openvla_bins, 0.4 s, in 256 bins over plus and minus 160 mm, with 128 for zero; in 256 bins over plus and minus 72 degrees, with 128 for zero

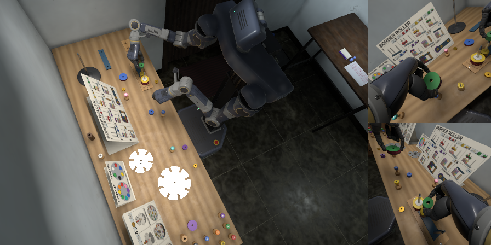R -273 -367 1437, 26 51 82, -44 82 -37, 16, tips 14 25 124, 15 68 125, 6 45 64, -10 42 58, -22 41 52. L -139 -148 1328, -16 18 97, 97 -17 19, 33, tips 16 -14 125, 15 -78 125, 6 -45 63, -10 -43 56, -22 -42 51. Base. Camera 1393, 13 -35 -93

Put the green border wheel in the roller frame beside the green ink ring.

128 130 135 128 128 128 3 128 128 128 128 128 128 128 128 128 128 128 128 128 128 128 128 128 128 128 128 128 47 128 128 128 128 128 128 128 128 128 128 128 128 128 128 128 128 128 128
